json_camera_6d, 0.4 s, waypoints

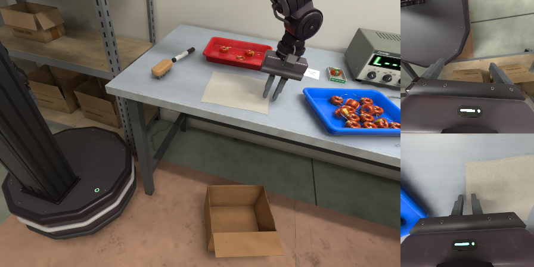R 214 -119 654, -14 71 70, -96 -26 7, 18. L -749 -159 925, -4 66 75, -87 -40 30, 110. Camera 1073, 7 -72 -69
{"right": {"position": [0.214, -0.119, 0.654], "rotation": [-0.229, 0.661, -0.715, -0.964, -0.257, 0.071], "gripper": 0.018}, "left": {"position": [-0.749, -0.159, 0.925], "rotation": [-0.495, 0.639, -0.588, -0.868, -0.398, 0.298], "gripper": 0.110}}

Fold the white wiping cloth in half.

{"right": {"position": [0.213, -0.111, 0.662], "rotation": [-0.229, 0.661, -0.715, -0.964, -0.257, 0.071], "gripper": 0.018}, "left": {"position": [-0.749, -0.159, 0.925], "rotation": [-0.495, 0.640, -0.588, -0.868, -0.397, 0.299], "gripper": 0.110}}
